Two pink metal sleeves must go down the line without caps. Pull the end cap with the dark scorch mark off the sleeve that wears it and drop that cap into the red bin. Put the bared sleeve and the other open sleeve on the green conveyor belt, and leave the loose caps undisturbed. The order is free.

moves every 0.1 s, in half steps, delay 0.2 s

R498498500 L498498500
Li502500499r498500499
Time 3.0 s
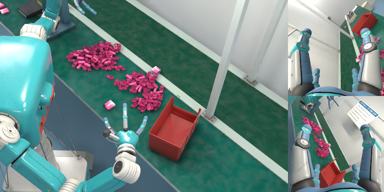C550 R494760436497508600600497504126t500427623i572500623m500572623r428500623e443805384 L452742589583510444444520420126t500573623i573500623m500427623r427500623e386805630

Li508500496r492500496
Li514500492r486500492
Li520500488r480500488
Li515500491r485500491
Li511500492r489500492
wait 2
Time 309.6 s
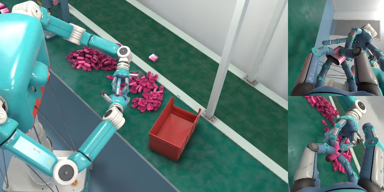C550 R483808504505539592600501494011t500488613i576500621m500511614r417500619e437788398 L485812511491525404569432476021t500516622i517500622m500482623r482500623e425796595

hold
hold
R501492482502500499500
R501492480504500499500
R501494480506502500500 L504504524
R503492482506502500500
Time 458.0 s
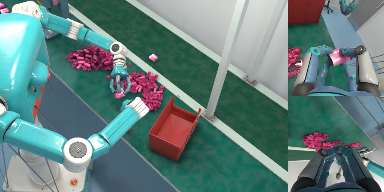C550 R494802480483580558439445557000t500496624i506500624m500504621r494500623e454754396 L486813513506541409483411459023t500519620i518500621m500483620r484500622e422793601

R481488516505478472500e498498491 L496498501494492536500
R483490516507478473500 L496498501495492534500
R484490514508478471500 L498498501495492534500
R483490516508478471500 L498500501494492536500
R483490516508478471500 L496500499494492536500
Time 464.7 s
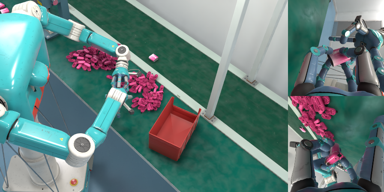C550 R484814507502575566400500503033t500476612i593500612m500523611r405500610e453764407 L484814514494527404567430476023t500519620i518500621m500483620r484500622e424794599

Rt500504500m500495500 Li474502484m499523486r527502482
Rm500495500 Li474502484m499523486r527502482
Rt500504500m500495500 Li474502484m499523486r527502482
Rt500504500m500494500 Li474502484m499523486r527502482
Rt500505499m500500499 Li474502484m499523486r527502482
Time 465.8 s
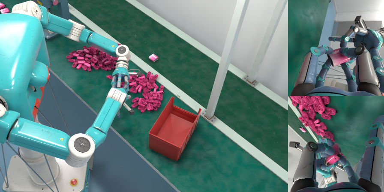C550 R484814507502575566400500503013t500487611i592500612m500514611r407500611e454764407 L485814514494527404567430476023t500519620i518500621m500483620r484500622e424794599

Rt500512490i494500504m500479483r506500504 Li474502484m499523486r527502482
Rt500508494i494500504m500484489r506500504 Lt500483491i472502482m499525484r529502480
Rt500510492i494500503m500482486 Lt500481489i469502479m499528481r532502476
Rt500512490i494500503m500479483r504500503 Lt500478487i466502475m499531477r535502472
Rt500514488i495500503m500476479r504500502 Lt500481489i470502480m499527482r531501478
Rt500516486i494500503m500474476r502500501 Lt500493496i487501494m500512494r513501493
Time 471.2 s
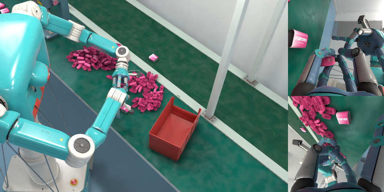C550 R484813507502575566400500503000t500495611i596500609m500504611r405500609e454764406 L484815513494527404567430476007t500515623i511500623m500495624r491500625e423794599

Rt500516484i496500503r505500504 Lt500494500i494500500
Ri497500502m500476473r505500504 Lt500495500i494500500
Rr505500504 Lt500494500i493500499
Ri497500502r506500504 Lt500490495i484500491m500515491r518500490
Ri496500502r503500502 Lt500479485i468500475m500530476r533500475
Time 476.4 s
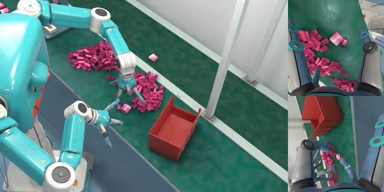C550 R482800459566571525426555538030t500478611i596500608m500522611r404500608e442755374 L493814512499600499443499418118t500566624i596500609m500434624r406500611e459759577

Lt500495500m500511500
Lt500495500m500512500
Lt500494500m500511500
Lt500493500m500511500
Lt500492500m500512500
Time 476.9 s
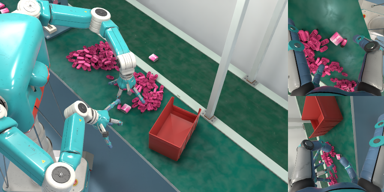C550 R482800459566571525426555538030t500478611i596500608m500522611r404500608e442755374 L493814512499600499443499418091t500555624i596500609m500450623r404500609e459759577

Lt500492500m500512500
Lt500492500m500511500
Lt500491500m500506500
Lt500488500m500504500
Lt500495499m500504499
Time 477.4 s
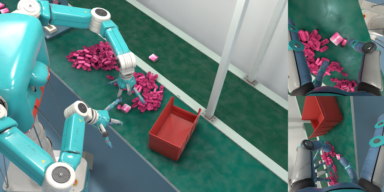C550 R482800459566571525426555538030t500478611i596500608m500522611r404500608e442755374 L493814512499600499443499418063t500543624i596500609m500466624r404500609e459759577

Lt500489497i499500501m500518494r501500501
Lt500495500i500500499m500500499r499500499
Lt500489498i499500501m500512496r501500500
L498504499t500500501i501500499m500491502r499500499
L497518497i503500498m500493502r498500498
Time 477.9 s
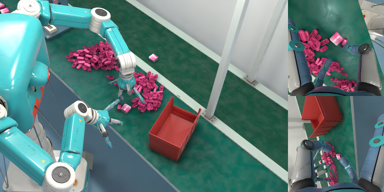C550 R482800459566571525426555538030t500478611i596500608m500522611r404500608e442755374 L493814512499600499443499418037t500530622i595500609m500479621r405500609e459759577

L497530497i502500498
L497532497
L497532497
L497532497
L497532495
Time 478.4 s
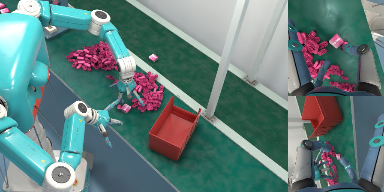C550 R482800459566571525426555538030t500478611i596500608m500522611r404500608e442755374 L492820512499600499443499418045t500529623i596500609m500471623r405500610e458762576

L497530497
L497522497
L498508499
L498500499
hold
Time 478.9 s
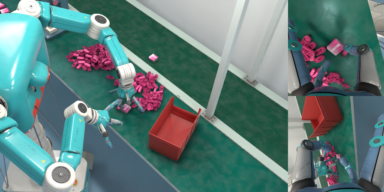C550 R482800459566571525426555538030t500478611i596500608m500522611r404500608e442755374 L492829511499600499443499418045t500529623i596500608m500470623r405500610e457766574

hold
L498508501
L499520502
L500524500
L499522498
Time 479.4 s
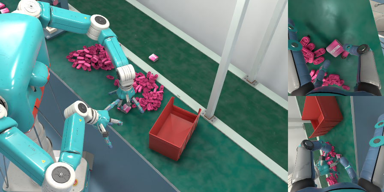C550 R482800459566571525426555538030t500478611i596500608m500522611r404500608e442755374 L492831511499600499443499418045t500529623i596500608m500470623r405500610e457767574

L498524499
L498522499
L500512500
hold
L498496499
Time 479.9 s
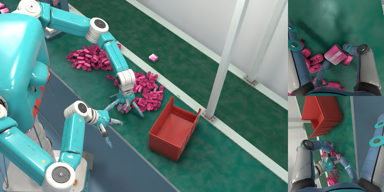C550 R482800459566571525426555538030t500478611i596500608m500522611r404500608e442755374 L492839511499600499443499418045t500529623i596500608m500470623r405500610e456770572

Lt500497500m500504500r498500499
Lt500496500
Lt500496500m500505500
Lt500496500m500505500
Lt500496500m500504500
Lt500496500m500504500
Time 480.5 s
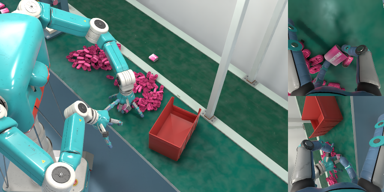C550 R482800459566571525426555538030t500478611i596500608m500522611r404500608e442755374 L492839511499600499443499418038t500525623i596500608m500474623r404500609e456770572

Lt500497499i499500501m500505498r501500501
Lt500498500i501500500m500502500r499500500
Lt500496499i499500501m500506498r501500501
Lt500500501i500500499m500500501r500500499
Lt500496499i499500501m500506498r501500501
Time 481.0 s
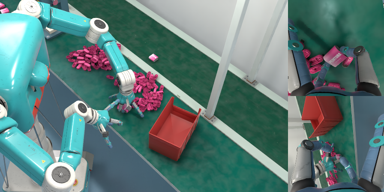C550 R482800459566571525426555538030t500478611i596500608m500522611r404500608e442755374 L492839511499600499443499418028t500521623i597500608m500480622r403500608e456770572

Lt500492496i498500502m500511495r502500502
Lt500492496i495500504r504500503
Lt500496498i494500505m500506498r506500505
Lt500499500i494500504m500500501
Lr504500503
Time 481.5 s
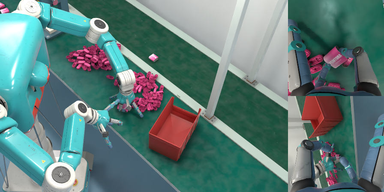C550 R482800459566571525426555538030t500478611i596500608m500522611r404500608e442755374 L492839511500600499443499418016t500516621i592500612m500487619r409500613e456770572

Lt500501501i499500500m500496503r501500500
R499496498 L498492499i499500501m500496502r498500498
R501494480498502499500 L498474499t500501500i501500499m500496502r497500498
R505494460494506498500 L499452502i502500498
R507494444492508498500 L500440506501500498500t500501500i504500497m500497501r499500499
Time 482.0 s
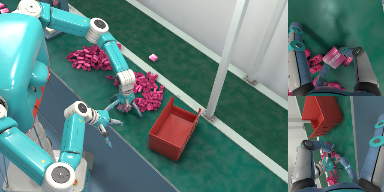C550 R483800458566571524426555538030t500478611i596500608m500522611r404500608e442755373 L492838511499600499443499418020t500519623i587500616m500485621r412500615e456770572

R508492434490508497500 L503436513501502496500r497500498
R508492432490510497500 L503442534503502490500i504500497m500498501r497500497e500478539
R508492432490510497500 L506446555502502484500t500501501i506500495m500497501r492500493
R510492434490510497500 L508456577504504478500r493500494
R510490434490510497500 L513460590505504474500
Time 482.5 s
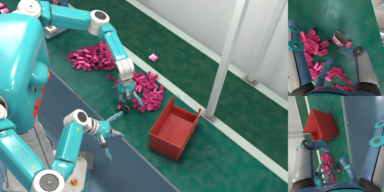C550 R485799441569571513430560540030t500478611i596500608m500522611r404500608e435750365 L493823516505600500442503418025t500520623i592500612m500481622r410500614e457764578

R508492434490508499500 L512464594503504472500r497500497
R507492436492508500500 L512464594503506472500
R506494446494508498500 L512464594505506474500
R505494458494506498500 L513468599504506476500
R502494476496504499500 L510474600503506480500
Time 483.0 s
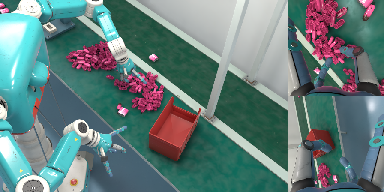C550 R488797423570571502434564540030t500478611i596500608m500522611r404500608e427744356 L497813541530595503442521422027t500520623i596500608m500480623r404500609e449756602

L510478602504504485500
L510484600503504488500
L508490602502506494500
L505498603502506501500
L503504602502506507500
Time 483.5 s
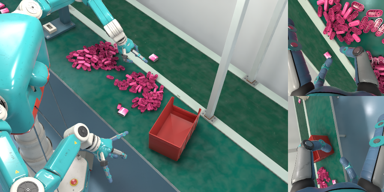C550 R488797418571571498436565540030t500478611i596500608m500522611r404500608e424742354 L501808569545589504442532425027t500520623i596500608m500479623r404500608e434747621

L504512601501506513500
L501518602499506518500
L499524601500506523500
L500526599500506525500
L499530595501506525500
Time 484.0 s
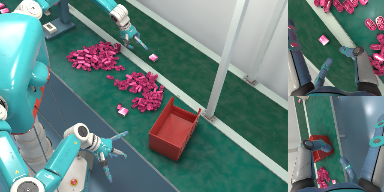C550 R488797418571571498436565540030t500478611i596500608m500522611r404500608e424742354 L502811597535594502434526429027t500520623i596500608m500479623r404500608e422740629

L500532593501506527500
L504538586500504529500
L507544574499502527500
L507544552498502522500
L504536530500502516500
